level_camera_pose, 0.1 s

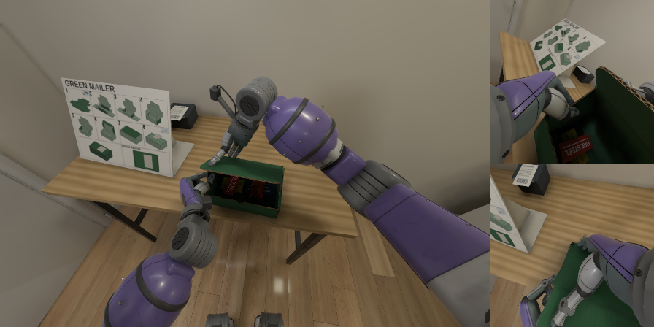R -77 366 320, -53 73 -43, 14 58 80, 96, tips 17 -35 108, 21 127 109, 4 128 111, -12 128 107. L -111 409 296, 41 39 83, 90 0 -44, 0, tips 15 -39 124, 17 -51 125, 6 -45 62, -10 -43 56. Base. Head 0 50. Camera 1309, 0 76 64, 100 0 0
R481591330447573457514558580096t500500500i500500500m500500500r500500500 L472602324541539583590500456000t500500500i500500500m500500500r500500500 B500500500 E500500

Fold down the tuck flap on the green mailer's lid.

R481593330452577458514554583096t498502501m500500499 L472602324541539583590500455000t503469485i506529484
